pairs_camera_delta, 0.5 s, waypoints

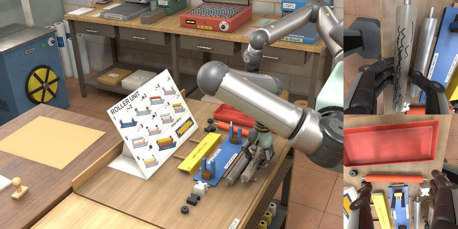R 335 -27 1714, 5 87 49, 86 21 -47, 126, tips 0 -75 145, 23 75 146, 0 73 147, -23 74 146. L 313 173 1493, -3 84 53, -86 -30 41, 24, tips 0 22 144, 23 -20 147, 0 -20 147, -23 -20 146. Base. Camera 1825, -5 -87 -49

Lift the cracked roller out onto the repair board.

R: position x=+1 y=+0 z=-1 rotation rx=+0.4 ry=+0.1 rz=-0.1 thumb thumb_x=+0 thumb_y=+0 thumb_z=+0 index index_x=+0 index_y=+0 index_z=+0 middle middle_x=+0 middle_y=+0 middle_z=+0 ring ring_x=+0 ring_y=+0 ring_z=+0 | L: position x=+1 y=+24 z=+11 rotation rx=-0.2 ry=+0.3 rz=-0.3 grip=-15 thumb thumb_x=+0 thumb_y=-32 thumb_z=-16 index index_x=+0 index_y=+20 index_z=-7 middle middle_x=+0 middle_y=+20 middle_z=-8 ring ring_x=+0 ring_y=+19 ring_z=-7 | base forward=+1 left=+0 turn_left=+0.0
